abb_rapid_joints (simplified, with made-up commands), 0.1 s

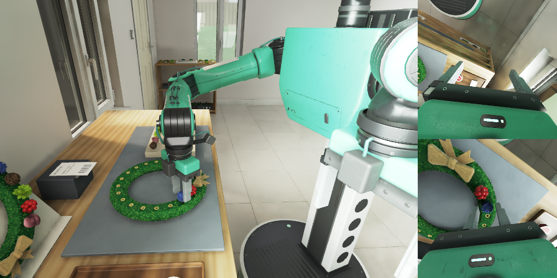R joints 74 15 -85 91 74 -91 55, 559 25 69, 0 0 -100, -36 93 0, 39. L joints 85 82 -71 127 -82 102 -135, 417 402 252, 0 0 -100, 0 100 0, 110. Torso joints 606. Base. Camera 677 544 485, -32 -84 -43, -94 35 1
T_ROB_R: MoveAbsJ [73.7,14.6,-85.0,91.3,74.2,-91.0,54.9], v10, fine, tool0;
T_ROB_R: g_MoveTo 38.9;
T_ROB_L: MoveAbsJ [84.8,82.0,-70.8,126.7,-82.3,101.6,-134.6], v10, fine, tool0;
T_ROB_L: g_MoveTo 110.0;
Set_torso [605.9];
Set_base [0.0,0.0,0.0];

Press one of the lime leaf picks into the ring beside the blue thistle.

T_ROB_R: MoveAbsJ [75.7,15.7,-84.4,93.0,76.4,-92.2,56.1], v150, fine, tool0;
Set_base [0.2,0.0,0.0];
